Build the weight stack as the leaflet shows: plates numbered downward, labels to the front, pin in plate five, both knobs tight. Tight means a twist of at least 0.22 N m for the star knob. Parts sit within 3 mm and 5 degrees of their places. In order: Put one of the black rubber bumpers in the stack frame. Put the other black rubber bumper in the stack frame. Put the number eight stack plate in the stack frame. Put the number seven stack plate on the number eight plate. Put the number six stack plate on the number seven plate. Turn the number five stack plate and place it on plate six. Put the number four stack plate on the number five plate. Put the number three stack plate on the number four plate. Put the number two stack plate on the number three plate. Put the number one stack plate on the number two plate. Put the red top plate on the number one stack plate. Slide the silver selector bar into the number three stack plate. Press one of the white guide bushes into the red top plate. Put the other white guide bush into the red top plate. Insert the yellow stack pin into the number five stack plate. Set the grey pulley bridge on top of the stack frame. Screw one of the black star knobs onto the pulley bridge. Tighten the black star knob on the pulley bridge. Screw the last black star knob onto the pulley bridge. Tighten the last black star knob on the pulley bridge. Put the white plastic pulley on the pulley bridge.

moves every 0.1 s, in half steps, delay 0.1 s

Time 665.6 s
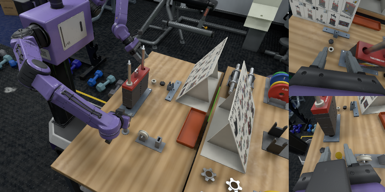C544 R489689418522556580596500473042e407623406 L511676513566570475465500406054e473573581

L504494511
L505498509503502501500
L503500505
hold
hold
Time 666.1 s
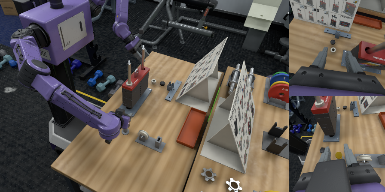C544 R489689418522556580596500473042e407623406 L512675515566571475463502407054e472572583

hold
L503500501501500502500
L509500500504502507500
L518500499506502515500e499500514
L527498499508502523500
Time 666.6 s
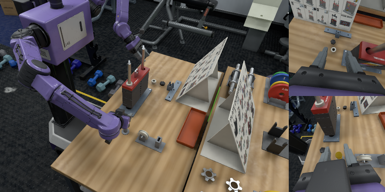C544 R489689418522556580596500473042e407623406 L513675515564573476463502407054e472572583

L534498499511502531500
L540496498513502534500
L541496495514504536500
L540496493514504536500
L537500493515504538500
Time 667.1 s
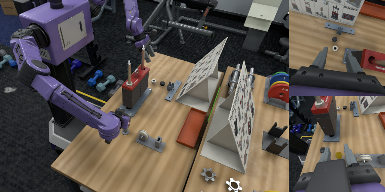C544 R489689418523556580596499473042e407623406 L521675514545588482461501408054e473573585

L534504487515504538500
L531510482516504537500
L527512475516504537500
L523514471515504535500
L519514469514504533500
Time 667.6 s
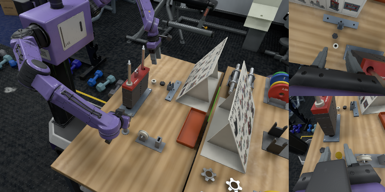C544 R489689418523556580596499473042e407623406 L529676511518598493458501409054e484584584

L512514468512504525500
L503512466508502518500
L494510465504502511500
L488508463
L484508463
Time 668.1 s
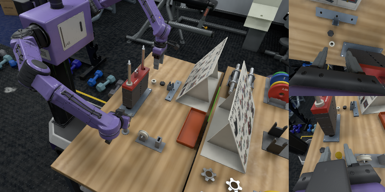C544 R489689418523556580596500473042e407623406 L530679502500600500456500410054e489594570

L485508465
L484508468
L486506471
L490504478
L492502486
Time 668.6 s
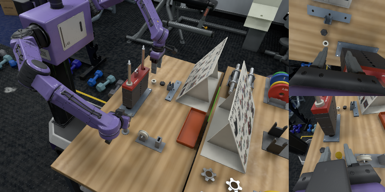C544 R489689418522556580596500473042e407623406 L527681495500600500456500410054e489595565

L496502493
hold
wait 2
L497498502
L492498502
L489498504
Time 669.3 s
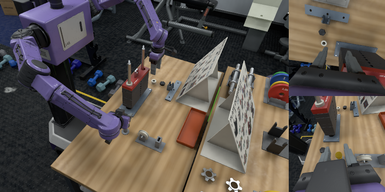C544 R489689418522556580596500473042e407623406 L526681494500600500456500410054e489595564

L485500506
L487500505
L489500504
L493500504
L493500504
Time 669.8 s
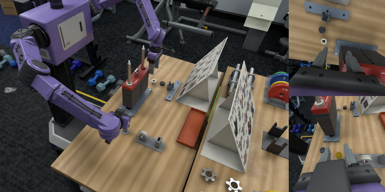C544 R489689418522556580596500473042e407623406 L524681495500600500456500410054e488594565

L491500505
hold
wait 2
L498500501
L502500503
L510500506
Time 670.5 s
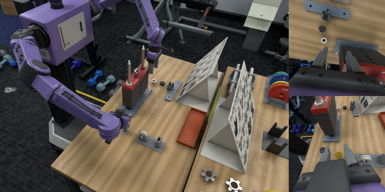C544 R489689418522556580596500473042e407623406 L523681496500600500456500410054e488593566

L518502511
L527504519499500498500
L531508531498500497500
L533512541499498494500
L532516548497498490500
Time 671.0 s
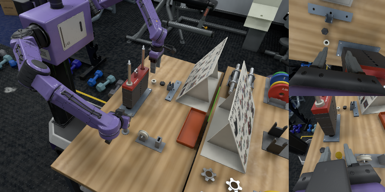C544 R489689418522556580596500473042e407623406 L528682500502600499456500410054e489594569

L529522550495498487500
L522526543493498483500e503494546
L513530532489498476500
L505534520488496470494
L497536511486496467500
